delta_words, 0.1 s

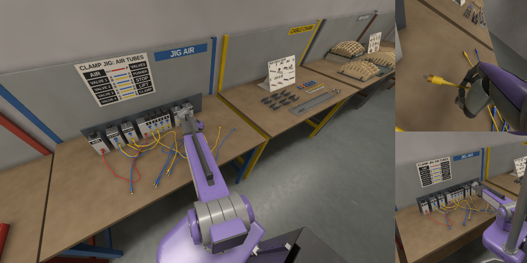R -2 781 738, -9 99 5, 96 8 28, 0, tips 17 40 102, 20 53 102, 7 32 70, -8 28 65, -17 31 56. Base. Camera 838, 0 73 68, 100 0 0

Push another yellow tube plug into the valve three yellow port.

R right 49 down 13 away 24 cw 13 tipright 1t503515491i503486489m500500500r500500500l500500501 B500500500
